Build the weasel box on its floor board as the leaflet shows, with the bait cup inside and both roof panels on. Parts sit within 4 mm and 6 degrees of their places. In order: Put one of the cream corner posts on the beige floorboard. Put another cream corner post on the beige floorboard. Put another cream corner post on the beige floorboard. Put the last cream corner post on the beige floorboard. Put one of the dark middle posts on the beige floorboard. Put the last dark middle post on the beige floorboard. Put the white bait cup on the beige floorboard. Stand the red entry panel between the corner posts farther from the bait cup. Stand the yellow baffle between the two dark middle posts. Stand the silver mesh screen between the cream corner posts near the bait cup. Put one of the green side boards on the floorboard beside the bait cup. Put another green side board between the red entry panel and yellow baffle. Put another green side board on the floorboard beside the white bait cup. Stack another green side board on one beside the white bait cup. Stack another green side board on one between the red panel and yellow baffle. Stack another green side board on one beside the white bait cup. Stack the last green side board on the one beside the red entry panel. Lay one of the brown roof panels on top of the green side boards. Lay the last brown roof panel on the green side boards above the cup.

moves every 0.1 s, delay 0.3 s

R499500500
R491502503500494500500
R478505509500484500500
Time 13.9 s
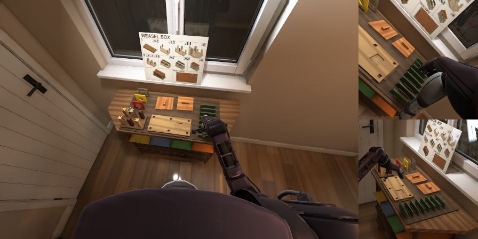C558 R535644331499600502505498600081t513490603i518589604m503589605r489590602l476588586e558620247 E503558

R464508514500473500500
R456511517500466500500
R453512518500463500500
R451511519500462500500
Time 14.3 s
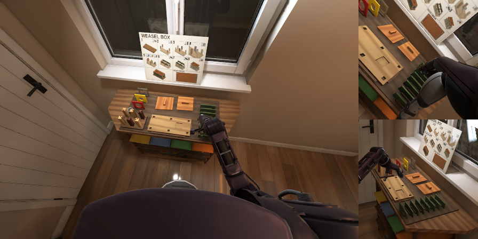C558 R530645333499600501491499600081t513490603i518589604m503589605r489590602l476588586e558620250 E503558

R450510519500462501500
R450510519500462501500e491480547
R452511518500462501500e487476550
R453512518500462501500
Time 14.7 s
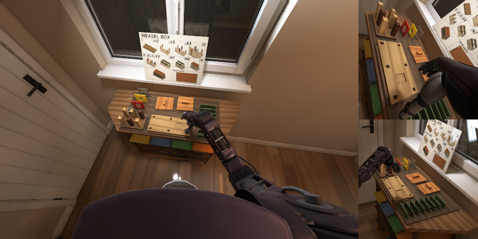C558 R511650341499600500444499583081t513490603i518589604m503589605r489590602l476588586e558616263 E503558

R458511517501466501500
R463509516501472501500
R474506510500481500500
R487502504500491500500
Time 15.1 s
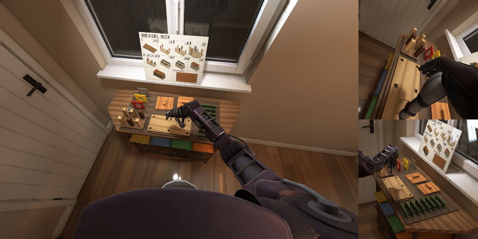C558 R491655348499600499410499544081t513490603i518589604m503590605r489590602l476588586e552607282 E503558

hold
hold
hold
hold
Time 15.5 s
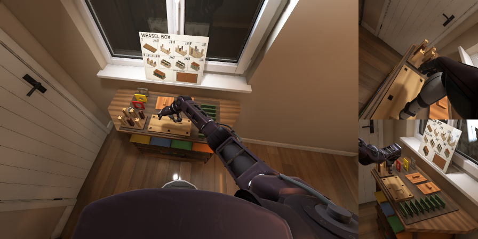C558 R483657352499600499403499523081t513490603i518589604m503590605r489590602l476588586e540599292 E503558

hold
R498500499
hold
hold
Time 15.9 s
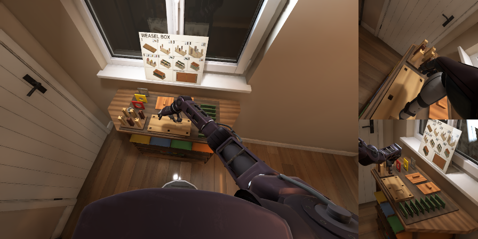C558 R483657352498600499403499523081t513490603i518589604m503590605r489590602l476588586e539599292 E503558

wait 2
Ri501500500r500491501l500498501
Rm501500500r500464495l502480506
Ri502500500m502500500r502447473l505455497
Rr502458456l506449473
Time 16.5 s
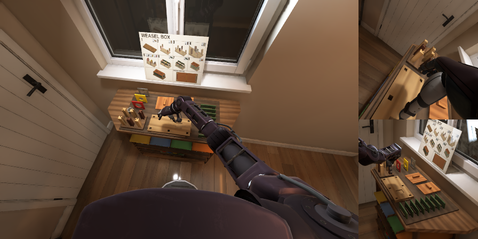C558 R483657352498600499403499523081t513490603i518589604m503590605r489590602l476588586e539599292 E503558

Rl503470461
Rl501491472
Rl500500487
Rr500501496l501500495
